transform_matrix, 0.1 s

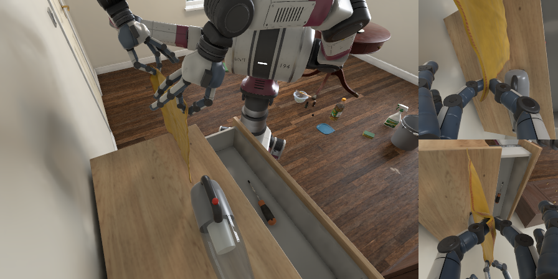R 408 -326 479, 13 50 -85, -77 60 23, 0, tips 0 -3 143, 23 78 145, 0 9 150, -23 77 145. L 576 -136 495, 13 -35 -93, -37 85 -37, 0, tips 0 9 146, 23 -78 145, 0 -6 148, -23 -83 144. Camera 962 45 826, -65 -21 -73, -31 95 0
right matrix: -0.629 -0.767 0.130 0.408 -0.625 0.597 0.502 -0.326 -0.463 0.235 -0.855 0.479; gripper: 0.000; thumb: 0.000 -0.003 0.143; index: 0.023 0.078 0.145; middle: 0.000 0.009 0.150; ring: -0.023 0.077 0.145
left matrix: -0.921 -0.369 0.127 0.576 -0.390 0.853 -0.347 -0.136 0.020 -0.369 -0.929 0.495; gripper: 0.000; thumb: 0.000 0.009 0.146; index: 0.023 -0.078 0.145; middle: 0.000 -0.006 0.148; ring: -0.023 -0.083 0.144

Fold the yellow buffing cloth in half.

right matrix: -0.635 -0.761 0.130 0.415 -0.625 0.605 0.493 -0.334 -0.454 0.232 -0.861 0.478; thumb: 0.000 0.020 0.128; index: 0.023 0.079 0.145; middle: 0.000 -0.038 0.115; ring: -0.023 0.078 0.145
left matrix: -0.926 -0.357 0.123 0.580 -0.377 0.858 -0.349 -0.140 0.019 -0.369 -0.929 0.496; thumb: 0.000 -0.022 0.127; middle: 0.000 0.037 0.116; ring: -0.023 -0.088 0.140
